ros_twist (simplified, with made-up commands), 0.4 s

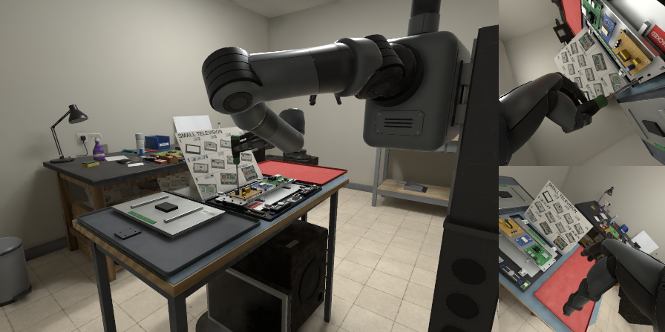R 466 -310 383, 0 0 -100, 96 28 0, 96, tips 17 -13 122, 29 106 123, 6 107 125, -18 107 121. L 523 171 230, 76 56 -34, -57 82 9, 24, tips 17 -26 123, 25 -67 125, 6 -67 125, -14 -62 121. Base. Camera -131 809 370, 67 -71 -22, -73 -69 -1

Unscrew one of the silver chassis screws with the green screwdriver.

right_twist: {linear: {x: 0.000, y: 0.000, z: 0.000}, angular: {x: 0.00, y: 0.00, z: 0.00}}
right_gripper: {position: 0.096}
right_thumb: {thumb_x: 0.000, thumb_y: 0.000, thumb_z: 0.000}
right_index: {index_x: 0.000, index_y: 0.000, index_z: 0.000}
right_middle: {middle_x: 0.000, middle_y: 0.000, middle_z: 0.000}
right_ring: {ring_x: 0.000, ring_y: 0.000, ring_z: 0.000}
left_twist: {linear: {x: -0.006, y: -0.008, z: -0.003}, angular: {x: 0.03, y: 0.02, z: -0.04}}
left_gripper: {position: 0.009}
left_thumb: {thumb_x: 0.000, thumb_y: 0.000, thumb_z: 0.000}
left_index: {index_x: 0.000, index_y: 0.000, index_z: 0.000}
left_middle: {middle_x: 0.000, middle_y: 0.000, middle_z: 0.000}
left_ring: {ring_x: 0.000, ring_y: 0.000, ring_z: 0.000}
cmd_vel: {linear: {x: 0.000, y: 0.000}, angular: {z: 0.000}}
